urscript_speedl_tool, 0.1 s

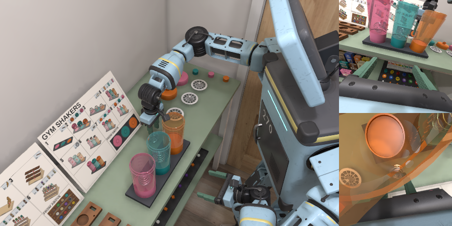R -70 1029 848, 3 100 -2, -50 0 -86, 36. L 140 1046 590, -83 31 46, 48 0 88, 96. Base. Camera 1106, 0 74 68, 100 0 0

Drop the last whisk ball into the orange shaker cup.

speedl(in_tool([0.000, 0.000, 0.000, 0.00, 0.00, 0.00]), a=5) # right
rq_move(126) # right
speedl(in_tool([0.000, 0.000, 0.000, 0.00, 0.00, 0.00]), a=5) # left
rq_move(32) # left
set_base([0.000, 0.000, 0.00])
